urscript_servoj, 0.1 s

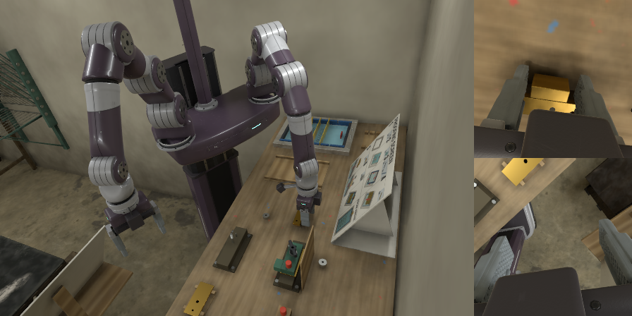R joints 43 24 8 115 0 34 -43, 322 -434 296, 0 0 -100, 0 -100 0, 94. L joints -18 37 69 62 0 11 49, 372 84 29, 0 0 -100, 50 -86 0, 52. Torso joints 892. Base. Camera 956 -471 904, -71 39 -59, 57 81 -15
servoj([0.7520, 0.4205, 0.1331, 1.9988, -0.0004, 0.5894, -0.7516]) # right
rq_move(0) # right
servoj([-0.3225, 0.6545, 1.2118, 1.0735, -0.0037, 0.1988, 0.8544]) # left
rq_move(115) # left
set_torso([0.892])
set_base([0.000, 0.000, 0.0000])

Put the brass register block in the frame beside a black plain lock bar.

servoj([-0.3221, 0.6733, 1.2097, 1.0620, -0.0034, 0.1928, 0.8536]) # left
